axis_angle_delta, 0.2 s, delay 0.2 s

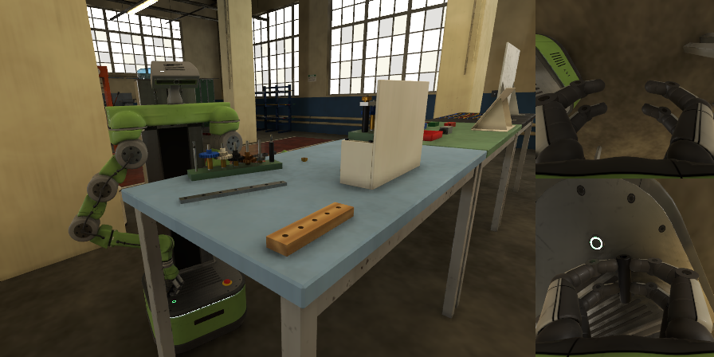R 89 -131 261, 0 0 -100, -59 -80 0, 12, tips 19 -15 130, 18 13 130, -18 14 130, -18 -14 130. L 9 567 536, 0 0 -100, 31 95 0, 50, tips 18 33 132, 18 -33 132, -18 -32 132, -18 33 131. Base. Camera 1320 -308 1118, -83 48 -27, 51 86 -3

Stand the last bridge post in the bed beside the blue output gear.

right position: 0.0 0.0 0.6; gripper: 0.0; thumb: 0.0 0.4 -0.2; index: 0.0 -0.7 -0.3; middle: 0.0 -0.8 -0.4; ring: 0.0 0.7 -0.3
left gripper: 5.0; thumb: 0.0 0.0 0.0; index: 0.0 0.0 0.0; middle: 0.0 0.0 0.0; ring: 0.0 0.0 0.0
base: 0.0 0.0 0.0
